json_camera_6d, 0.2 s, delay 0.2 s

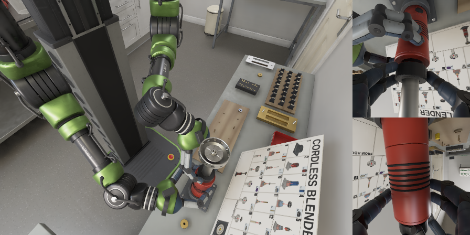R 78 189 529, 88 -27 39, -46 -70 55, 53, tips 0 -36 146, 12 34 146, -12 34 146. L 82 151 488, 33 91 26, 86 -40 32, 40, tips 0 30 145, 12 -28 146, -12 -28 147. Base. Camera 1434, 0 -61 -79
{"right": {"position": [0.078, 0.189, 0.529], "rotation": [-0.120, 0.662, 0.740, -0.458, -0.698, 0.550], "gripper": 0.053, "thumb": [0.000, -0.036, 0.146], "index": [0.012, 0.034, 0.146], "middle": [-0.012, 0.034, 0.146]}, "left": {"position": [0.082, 0.151, 0.488], "rotation": [-0.396, -0.123, 0.910, 0.859, -0.401, 0.319], "gripper": 0.040, "thumb": [0.000, 0.030, 0.145], "index": [0.012, -0.028, 0.146], "middle": [-0.012, -0.028, 0.147]}, "base": [0.000, 0.000, 0.000]}

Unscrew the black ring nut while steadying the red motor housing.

{"right": {"position": [0.077, 0.189, 0.530], "rotation": [-0.135, 0.631, 0.764, -0.242, -0.768, 0.592], "gripper": 0.038, "thumb": [0.000, -0.020, 0.143], "index": [0.012, 0.020, 0.144], "middle": [-0.012, 0.020, 0.144]}, "left": {"position": [0.079, 0.152, 0.486], "rotation": [-0.637, 0.051, 0.769, 0.557, -0.659, 0.505], "gripper": 0.025, "thumb": [0.000, 0.013, 0.141], "index": [0.012, -0.015, 0.144], "middle": [-0.012, -0.015, 0.144]}, "base": [0.000, 0.000, 0.000]}
